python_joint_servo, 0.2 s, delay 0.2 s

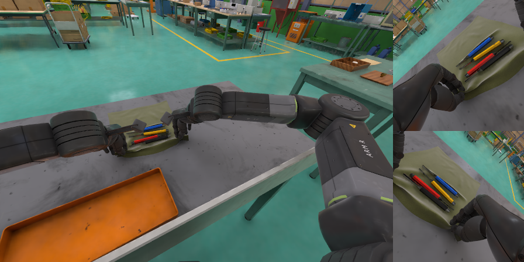R joints 100 50 -90 116 -121 69 -117, 530 -155 33, 2 4 -100, 99 17 3, 0, tips 16 39 124, 25 48 125, 3 46 125, -12 47 122, -28 49 110. L joints 104 30 -94 112 -125 77 -96, 522 42 31, 3 -5 -100, -100 7 -4, 0, tips 15 -43 122, 22 -56 126, 5 -53 125, -13 -49 122, -28 -50 109. Torso joints 190. Base. Camera 151 -35 428, 65 -32 -69, -39 -92 6
right.servo_j([1.753, 0.875, -1.566, 2.018, -2.112, 1.198, -2.050])
right.gripper.move(0.000)
right.move_thumb(0.016, 0.039, 0.124)
right.move_index(0.025, 0.048, 0.125)
right.move_middle(0.003, 0.046, 0.125)
right.move_ring(-0.012, 0.047, 0.122)
right.move_little(-0.028, 0.049, 0.110)
left.servo_j([1.813, 0.527, -1.643, 1.955, -2.183, 1.352, -1.681])
left.gripper.move(0.000)
left.move_thumb(0.015, -0.043, 0.122)
left.move_index(0.022, -0.056, 0.126)
left.move_middle(0.005, -0.053, 0.125)
left.move_ring(-0.013, -0.049, 0.122)
left.move_little(-0.028, -0.050, 0.109)
torso.move(0.190)
base.move(0.000, 0.000, 0.000)

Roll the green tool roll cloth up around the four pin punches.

right.servo_j([1.748, 0.909, -1.564, 2.092, -2.125, 1.219, -2.013])
right.gripper.move(0.001)
right.move_thumb(0.018, 0.065, 0.112)
right.move_index(0.019, 0.035, 0.119)
right.move_middle(0.005, 0.040, 0.121)
right.move_little(-0.027, 0.050, 0.109)
left.servo_j([1.813, 0.535, -1.644, 2.025, -2.192, 1.389, -1.631])
left.move_thumb(0.018, -0.062, 0.114)
left.move_index(0.020, -0.041, 0.119)
left.move_middle(0.005, -0.047, 0.122)
